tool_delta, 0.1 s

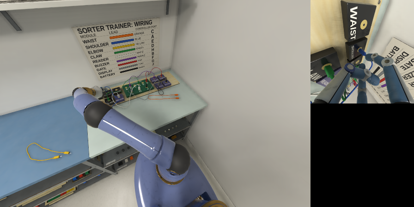R -416 582 610, 4 65 76, 5 -76 65, 26, tips 0 28 102, 15 8 147, -15 8 146. Base. Camera 654, 0 77 64, 100 0 0

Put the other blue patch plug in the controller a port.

R496501463513499501499t500500500i500500500m500500500 B500500500
